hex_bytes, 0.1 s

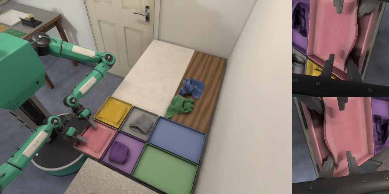R -379 979 432, 62 77 -15, 70 -63 -32, 28. L -335 977 528, 52 77 -38, -70 64 33, 28. Base. Camera 1013, 0 79 61, 100 0 0

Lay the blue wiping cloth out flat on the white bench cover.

8047EC7DF8467FB803BE280081B7E17A47FD7F8BE4800800800
